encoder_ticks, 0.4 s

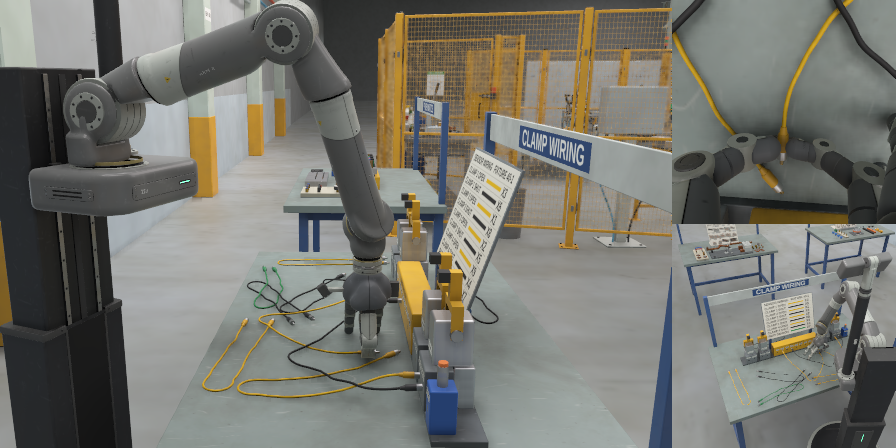R joints -11 63 14 102 -44 23 -67, 529 194 860, 0 0 -100, -42 91 0, 4, tips 0 -15 159, 30 112 167, 0 12 161, -30 111 167. Torso joints 969. Base. Camera 933 -948 1409, -37 90 -22, 92 38 0
1928,2766,2206,3207,1544,2308,1290,4,0,-15,159,30,112,167,0,12,161,-30,111,167,969,0,0,2048

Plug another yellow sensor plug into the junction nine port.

1928,2767,2206,3207,1544,2308,1290,1,0,-10,156,30,101,174,0,3,156,-30,100,174,969,0,0,2048
